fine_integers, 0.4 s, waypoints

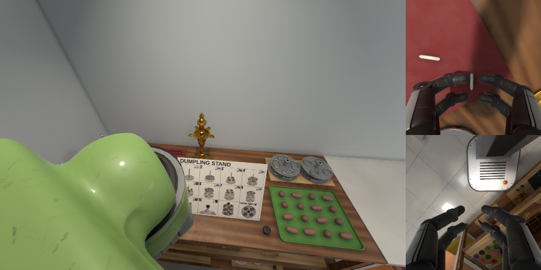R 191 -176 808, 0 0 -100, 0 100 0, 29, tips 18 -23 147, 18 23 146, -18 23 146, -18 -23 147. L 58 725 854, 1 0 -100, -99 -15 -1, 16, tips 18 16 131, 18 -16 130, -18 -16 130, -18 16 130. Base. Head 50 42. Camera 83 66 1653, 48 57 -67, 77 -64 0
19117,-17613,80814,-3,-31415,3,2944,1843,-2281,14659,1842,2264,14630,-1842,2264,14630,-1842,-2259,14659,5756,72472,85370,-23780,20502,-95,1590,1846,1626,13086,1842,-1564,13028,-1842,-1617,13030,-1842,1555,13031,0,0,0,8711,7331

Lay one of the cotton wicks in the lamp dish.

19114,-17596,80819,-3,-31416,6,2940,1843,-2299,14663,1842,2279,14630,-1842,2279,14630,-1842,-2274,14654,6286,72361,80796,-23872,20405,35,1647,1846,1645,13092,1842,-1652,13035,-1842,-1631,13025,-1842,1643,13038,0,4,-1,8711,7331
